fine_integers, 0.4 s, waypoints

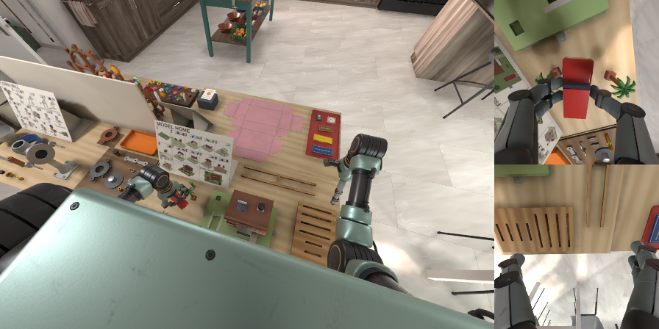R 506 -222 243, -1 0 -100, 100 4 -1, 126, tips 0 -86 139, 12 84 140, -12 85 140. L 281 399 124, 1 0 -100, -92 39 -1, 34, tips 0 26 145, 12 -26 146, -12 -26 146. Base. Camera 117 22 888, 49 15 -86, 30 -96 0
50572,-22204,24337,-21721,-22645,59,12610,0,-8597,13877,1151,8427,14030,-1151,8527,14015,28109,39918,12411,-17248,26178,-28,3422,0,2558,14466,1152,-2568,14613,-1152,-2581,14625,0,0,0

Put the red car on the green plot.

50572,-22204,24337,-21718,-22618,100,12610,0,-8647,13850,1152,8438,14017,-1152,8433,14007,26290,28887,12411,-6623,30693,-35,2064,0,537,13714,1152,-944,14130,-1151,-1074,14118,-83,-47,-2
